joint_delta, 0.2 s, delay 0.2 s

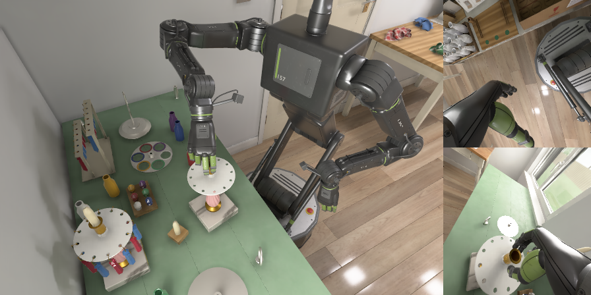R joints 100 27 -98 98 83 -53 28, 504 9 1026, 0 -1 -100, 67 75 -1, 35, tips 15 22 124, 24 72 125, 6 72 125, -9 40 66, -21 39 59. L joints -32 31 -14 125 15 -102 33, 85 269 698, -78 7 -62, -62 -19 76, 96, tips 15 12 123, 21 -106 124, 4 -106 125, -13 -107 122, -28 -104 102. Torso joints 432. Base. Camera 830 400 1630, -48 -49 -73, -71 70 -1

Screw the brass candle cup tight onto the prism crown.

R499500499501499500501492t500504500i500496500m500495500r500499500l500500500 B500500500
